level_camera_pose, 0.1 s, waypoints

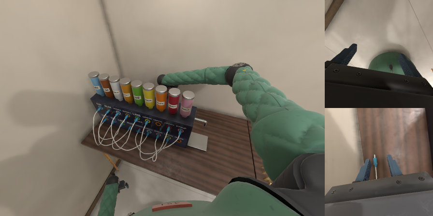R 105 712 765, 49 86 -14, -27 -1 -96, 43. L -339 1180 214, 0 100 0, 96 0 28, 110. Base. Camera 1609, 0 73 69, 100 0 0
R526678441549586486473499404043 L415795304500600500596500528110 B500500500

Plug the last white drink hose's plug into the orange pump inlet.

R525680442548586486473500404043 L415795303500600500596500528110 B500500501
